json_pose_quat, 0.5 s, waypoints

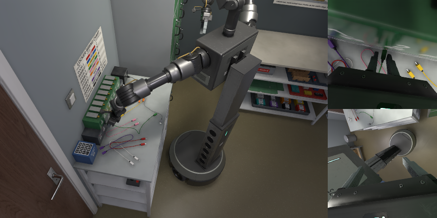R 317 -140 480, -34 43 -83, 59 -59 -55, 110. L 376 660 58, 33 25 -91, 60 -80 0, 24. Base. Camera -506 1051 1348, 44 -46 -77, -68 -73 5
{"right": {"position": [0.317, -0.140, 0.480], "rotation": [0.278, -0.888, -0.357, 0.082], "gripper": 0.110}, "left": {"position": [0.376, 0.660, 0.058], "rotation": [0.068, -0.926, -0.310, -0.203], "gripper": 0.024}, "base": [0.000, 0.000, 0.000]}

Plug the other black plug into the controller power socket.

{"left": {"position": [0.379, 0.631, 0.086], "rotation": [0.071, -0.909, -0.347, -0.218]}}
